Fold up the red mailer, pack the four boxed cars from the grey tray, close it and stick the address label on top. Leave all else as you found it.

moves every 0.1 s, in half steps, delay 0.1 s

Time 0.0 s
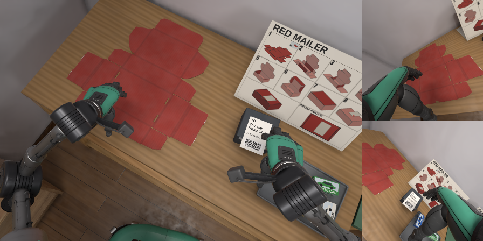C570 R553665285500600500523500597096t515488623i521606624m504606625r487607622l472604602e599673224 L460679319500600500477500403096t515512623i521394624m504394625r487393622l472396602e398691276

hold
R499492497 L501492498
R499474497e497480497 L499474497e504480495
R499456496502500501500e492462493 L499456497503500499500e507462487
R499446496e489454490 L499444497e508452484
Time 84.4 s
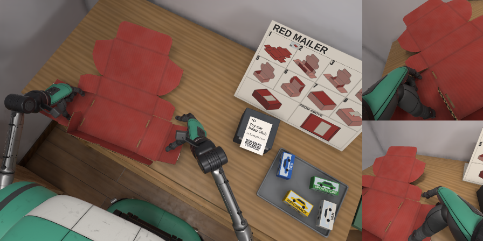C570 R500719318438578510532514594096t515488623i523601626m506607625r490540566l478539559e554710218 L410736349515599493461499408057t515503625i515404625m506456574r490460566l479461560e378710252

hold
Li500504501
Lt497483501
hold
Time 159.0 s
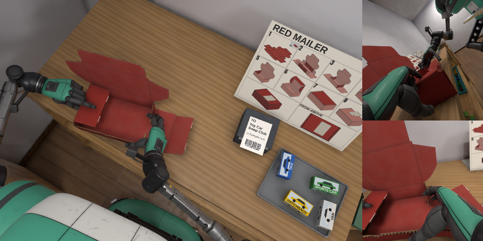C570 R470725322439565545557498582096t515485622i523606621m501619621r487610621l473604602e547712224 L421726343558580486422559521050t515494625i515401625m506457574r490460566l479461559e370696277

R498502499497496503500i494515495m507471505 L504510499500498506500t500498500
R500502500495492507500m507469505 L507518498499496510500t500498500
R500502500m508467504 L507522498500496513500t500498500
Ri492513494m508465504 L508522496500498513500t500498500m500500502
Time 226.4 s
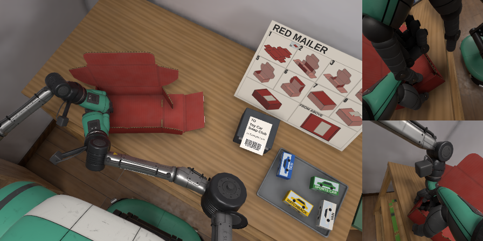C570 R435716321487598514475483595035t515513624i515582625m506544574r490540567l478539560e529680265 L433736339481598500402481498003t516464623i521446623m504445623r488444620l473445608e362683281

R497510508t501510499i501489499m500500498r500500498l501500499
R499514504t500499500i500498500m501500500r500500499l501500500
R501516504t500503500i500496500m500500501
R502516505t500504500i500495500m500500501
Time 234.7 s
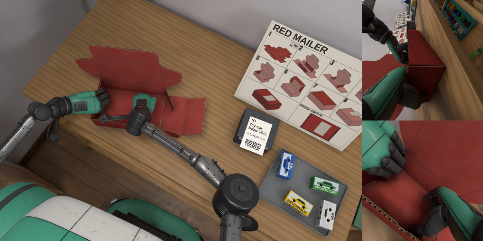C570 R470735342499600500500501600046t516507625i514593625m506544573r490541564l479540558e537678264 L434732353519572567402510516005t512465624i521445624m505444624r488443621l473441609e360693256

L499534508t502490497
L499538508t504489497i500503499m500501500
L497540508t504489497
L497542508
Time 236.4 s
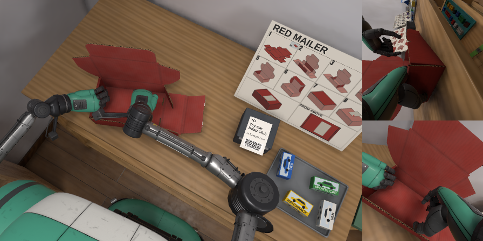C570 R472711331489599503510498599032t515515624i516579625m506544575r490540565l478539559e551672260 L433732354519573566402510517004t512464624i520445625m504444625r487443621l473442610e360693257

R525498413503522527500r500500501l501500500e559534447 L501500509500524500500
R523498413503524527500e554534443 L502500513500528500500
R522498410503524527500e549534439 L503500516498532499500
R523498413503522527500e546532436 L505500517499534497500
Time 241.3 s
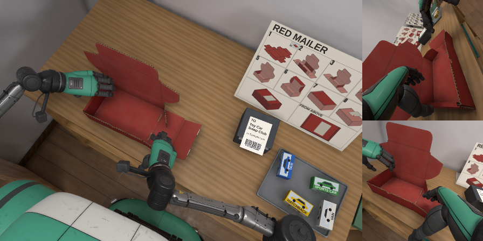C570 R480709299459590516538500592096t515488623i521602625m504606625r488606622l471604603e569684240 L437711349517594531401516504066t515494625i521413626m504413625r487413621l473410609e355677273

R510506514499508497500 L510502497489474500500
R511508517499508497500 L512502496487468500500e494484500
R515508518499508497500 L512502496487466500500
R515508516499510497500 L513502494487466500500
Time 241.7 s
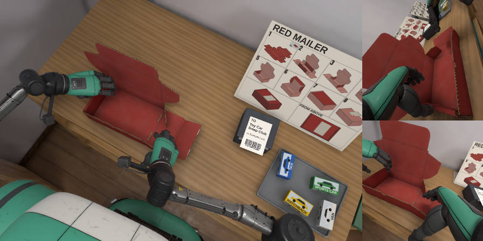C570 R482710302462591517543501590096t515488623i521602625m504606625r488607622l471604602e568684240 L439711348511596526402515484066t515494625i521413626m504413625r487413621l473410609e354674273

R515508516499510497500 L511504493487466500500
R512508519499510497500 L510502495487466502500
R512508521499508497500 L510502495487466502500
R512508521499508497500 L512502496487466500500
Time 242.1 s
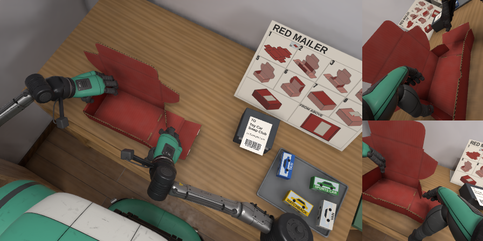C570 R485712306465592519549501587096t515488623i521602625m504606625r488607622l471604602e567684241 L441712347505598519409512460066t515494625i521413626m504413625r487413621l473410609e354672275

R514508520499510497500 L512504496485466499500
R514508520499510497500 L511504498485466499500
R514510520499510497500 L510508495485466501500e503466527
R512516519501508498500 L513510494487466502500e504460531
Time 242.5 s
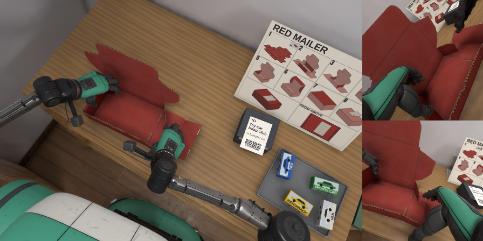C570 R488714310467592520555501584096t515488623i521602625m504606625r488607622l471604602e566684242 L443713346502600509421507439066t515494625i521413626m504413625r487413621l473410609e354667279

R509520516501506498500e497500501 L512514496487466502500e507462534
R507526511502506501500e501504498 L510528497489470500500e511490523
R504524506 L507552498492480499500e512528508
R504528499503502503500 L503580497496490499500e513558494
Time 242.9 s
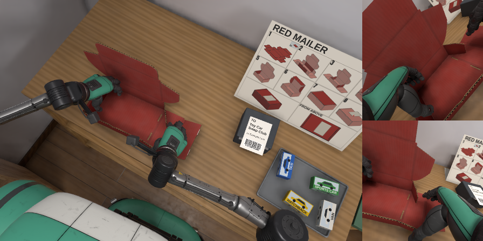C570 R490718313469592522559500581096t515488623i521602625m504606625r488607622l471604602e565685242 L445718345499600501436500423066t515494625i521413626m504413625r487413621l473410609e356665284

R503526499502500505500 L502586501
R503528499502500505500 L502578501
R503532499502500505500 L500562500
R505528504504498506500t500503501i500501500m500497501r500497500l501498501 L500546500500500500500
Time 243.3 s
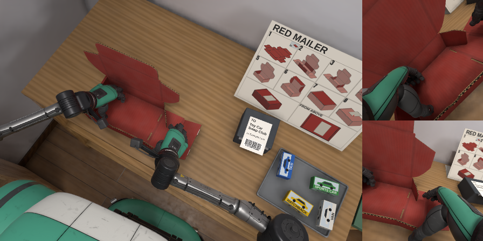C570 R490724313466591524559501581096t515488623i521602625m504606625r488607622l471604602e566688239 L446734345500600500438500421066t515494625i521413626m504413625r487413621l473410609e359676281

R515518518506496506500 L499534497
R524508534506494506500t500504501i500498500m500495500r500496500l500497501 L497540497m500499500
R519504547504490506500t500505501i500497500m500496500r500495500l500499501 Lt501498500i500498499
R510504550502486505500t499500500i500493500m500492500r500492500l500496502e509486505 L495540496i500497499
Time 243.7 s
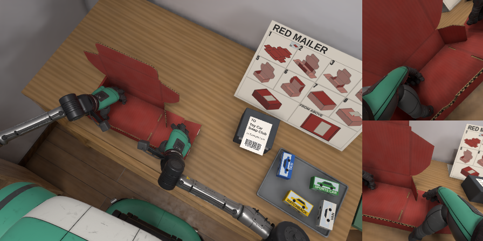C570 R493727316461588526556500583095t515491624i521600626m504602625r488603622l472601604e568688236 L446736345501600501438501421066t514496624i521415626m504414625r487413621l473410609e359677281

R496504545502484505500t500498500i500490500m500489500r500488500l500495503 Lm500498501
R487502538502486505500t500509502i500498501m500499500r500496500 Lt502496501i501496500
R475500529t501526503i500494502m500499500
R468498525500496500500t501531503i500492502m500499500 Li501496501
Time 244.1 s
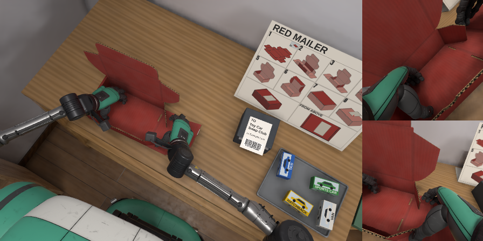C570 R492727324456587523547500588085t514494625i521594626m504595626r488593622l472597606e567686238 L446736345500600501438501421067t514496624i521414625m504413624r487413621l473410609e360677282

R461500526499492497500t502540498i500483501m500493500 Lt502495501i501496501m501498502
R457502531498486495500t503535494i500483499m500490500r500498500l500498501 Li501496501
R452506532495486490500t503525492i500486498m500491499r500496500l500497501e464488547 Lt503495501i501495500
R453508530494492487500t502516492i500484495m500487498r500495500l501496502e456488550 Li501495500
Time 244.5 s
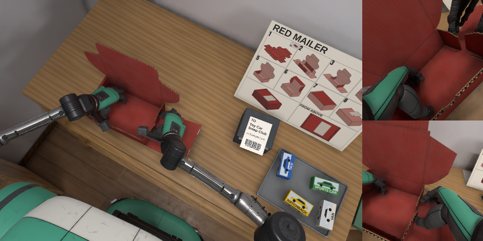C570 R484727328457588520541500591028t516538623i520575627m504587626r488594622l472595607e561686246 L446735345500600501438501421066t514495624i521414626m504413625r487413621l473410609e359677281

R454508528493500489500t500494500i500497498m500494499e452494546 Lt503494501
R459508526494504492500t499480505i501504500m500494501r500488500l500488502e453498536 Lm500497501
R468506523498504493500t498467506i501516502m500503501r500492500l500492501
R479504518499504496500t499464503i501518501m500510501r500500499l500501500 Lt503493501i500498500
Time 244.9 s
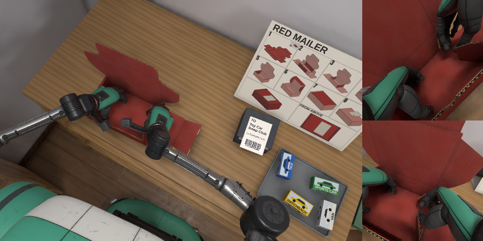C570 R476729333463592516541501591026t516533623i521571625m504578625r488584622l473585610e552685253 L446736345500600501438501421068t514495624i522411626m504413625r487413621l473410609e359677282

R488504510499502497500t500463499i500521500m500518500r500511500l500511497 Lm500497502
Rt501464495i500522499m500523499r500515500l500514496
Rt501470493i500516499m500522498r500512500 Lt503495501i500498500
Rt501480494i500507500m500517498r500508500 Lt501493500i499502500m500501500
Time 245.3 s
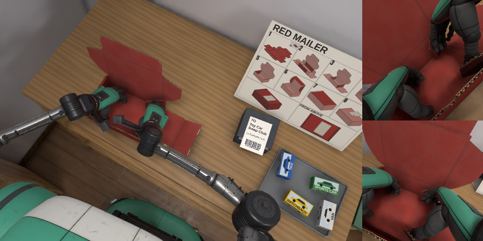C570 R473729334465592516542500591094t515489623i521598625m504597625r488595622l473594607e550685255 L446735345500600501438501421068t514495624i521411626m504413625r487413621l473410609e359677282

Rt501489496i500500501m500511498l499505498 Lt501487500i499506500m500503500
Rt500493497i500498500m500508498 Lt502480499i499510500m500504500
Rt500497499i500499500m500507499 Lt502480499
Rt500513503i500498500m500499500 Lt502483499i500508500
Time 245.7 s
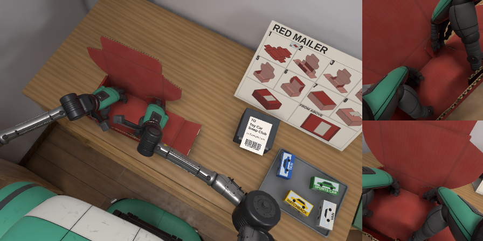C570 R473729334465592516542500591096t516485622i521600626m504604625r488601622l472600605e550685255 L446736345500600501438500421068t514495624i521411625m503414625r487413621l473410609e360677282

R500502506t500526505i500492502m500493501 Lt502486500i500507500m501503500
Rt501541503i499484503m500488501 Lt502489500i500506500m501502500
Rt501537499i499483502m500488500 Lt502491501i500505501m500501501
Rt500515499i500492500m500495500 Lt502493501i500504501m500500501
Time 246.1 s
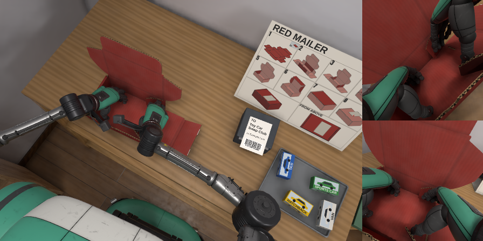C570 R474729334465592516542500591060t516517627i521589628m504595626r488601622l472600605e550685255 L446736345500600501438501421067t514496624i521411625m504414624r487413621l473410609e360677282

Rt500491501i500503499m500502500 Lt502494501i500503501
Rt499479501i500510499m500505500 Lt502495501i500502500
Rt500479500i500510499m500506500 Lt502494501
R504502501t500482498i501509498m500499499l500499500 Lt502493501i500503500
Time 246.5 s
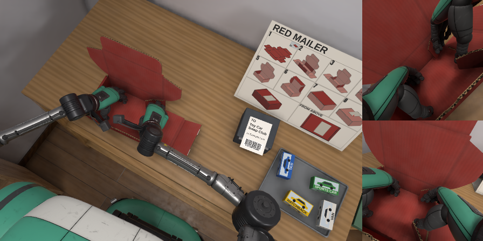C570 R473729334465592516542500591063t515514627i520590627m504594626r488601622l472600605e550685255 L446736345500600501438501421067t514496624i521412625m504415625r487413621l473410609e360677282

R515502495499498502500t500491498i501500499m500492500r500494500l500495502
R530500487502498507500t500502498i500493499m500489500r500489500l500492503
R550498480504498512500t500506499i500491499m500488500r500489500l500494503
R565494472505496515500t500509499i500491499m500488499r500489500l501492503e574498442
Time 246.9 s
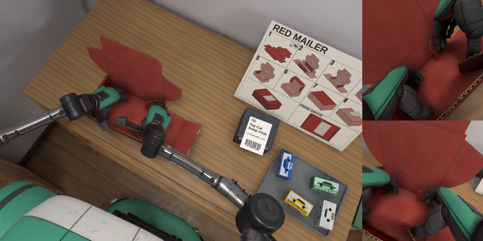C570 R479728331461590518541500591063t515508625i521587626m504584626r488591622l472593608e557686249 L446736345500600501438501421067t514496624i521412625m504415625r487413621l473410609e360677282

R576492466503488510500t500510500i500489500m500488500r500489500l501488502e584482432 Lt501492500
R577488462502478505500t500504500i500495500m500495500r500495500l500493501e583470430
R570484464503472503500t500503500i500495500m500495500r500495500l500496500e574464431
R558486468503468503500t500503500i500495500m500495500r500495500l500497500e562462439 Lt502493500
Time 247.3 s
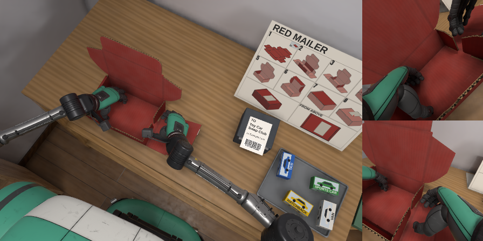C570 R494725322454588515529499596047t515515624i521579625m504574625r488582622l472583610e573681236 L446736345500600501438501421067t514496624i521412625m504414625r487413621l473410609e359677282

R547488476504466501500l500496500e547460451 Lt502494501i500502500
R541492481504466501500t500504500i500495500m500495500r500495500e538460458 Lt502495501m500499501
R538490482504468501500t500504500i500495500m500495500r500495500l500497500e534458463 Lt502496501
R536490483504470501500t500504500i500495500m500495500r500495500l500497500
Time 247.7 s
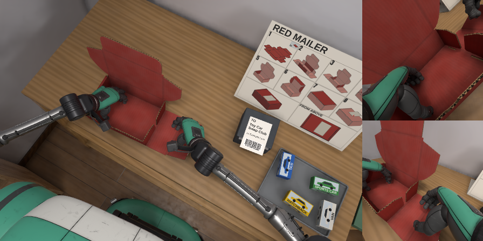C570 R501723317451587508509496600037t515518624i521573625m504568625r488576622l472579610e582673226 L446736345500600501438501421068t514496624i521412625m504415625r487413621l473410609e360677282

R530490487504474499500t500504500i500495500m500495500r500494500l500496500
R524494494502482501500t500504500i500495500m500495500r500494500l500497500
Rt500504500i500495500m500495500r500494500l500496500 Li500501501
R503502503t500505500i500495500m500495500r500494500l500496500 Lt501496501
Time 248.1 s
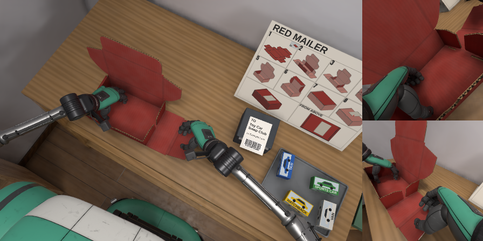C570 R507721314450587503494493600026t515523624i521567625m504561625r488569622l472575610e585668222 L446736345500600501438501421068t514496624i521412625m504415625r487413621l473410609e359678282

Rt500505500i500495500m500495500r500494500l500496500
R500502506500500500500t500505500i500495500m500495500r500494500l500496500 Li500501500
Rt500505500i500495500m500495500r500494500l500495500 Lt502494501i500503500
Rt500505500i500494500m500494500r500494500l500495500 Lt502490500i500504500m501500500
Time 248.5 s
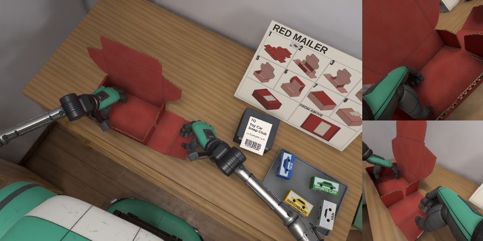C570 R507721314450586503493493600014t515529625i521560626m504555626r488561622l472570610e585668222 L446736345500600501438501421067t513496624i521412626m504415625r487413621l473410609e359677282

R499502504t500505500i500494500m500496500r500494500l500494500
Rt499505500i500494500r500494500l500494500 Lt502491500
Rt499505500i500494500r500494500l500494500 Lt502493501i500503500m500499501
Rt500505500l500494500e496518494 Lt502494501
